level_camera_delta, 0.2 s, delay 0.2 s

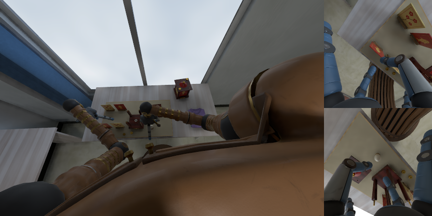R -103 908 303, 0 100 0, -100 0 -5, 52, tips 0 -36 179, 145 0 159, 0 35 179, -145 0 159. L -561 877 306, 0 100 0, -4 0 100, 24, tips 0 22 179, 145 0 158, 0 -21 179, -145 0 158. Camera 1847, 0 90 44, 100 0 0

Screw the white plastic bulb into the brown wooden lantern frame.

R501507500500500500501t500500500i502500498m500500500r498500498 L500500500500500500499t500500500i500500500m500500500r500500500
